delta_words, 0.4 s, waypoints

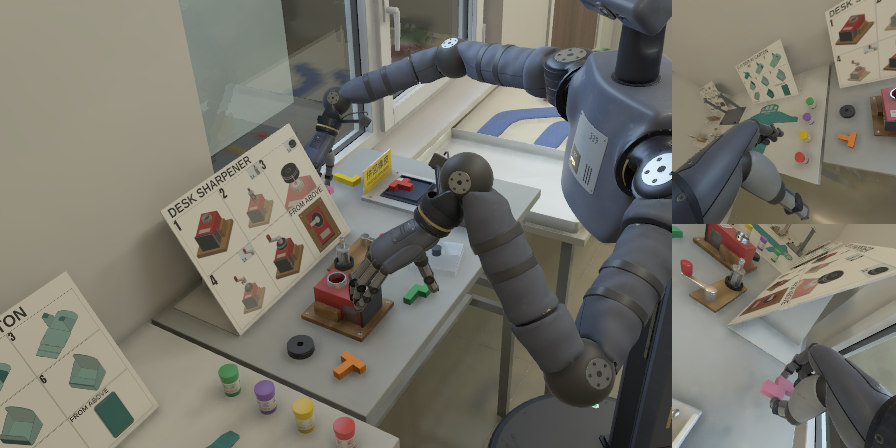R -115 929 1567, -2 100 -2, -60 -3 -80, 17, tips 15 24 124, 15 69 125, 6 43 68, -10 40 60, -21 40 55. L 34 702 856, 0 100 0, 100 0 8, 96, tips 15 12 123, 21 -106 124, 4 -106 125, -13 -107 122, -28 -104 102. Base. Camera 1832, -5 55 83, 100 8 0

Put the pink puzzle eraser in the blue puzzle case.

R right 52 up 84 ccw 1 close 15t501513497i502488497m500500496r500501498l500501498 L right 1
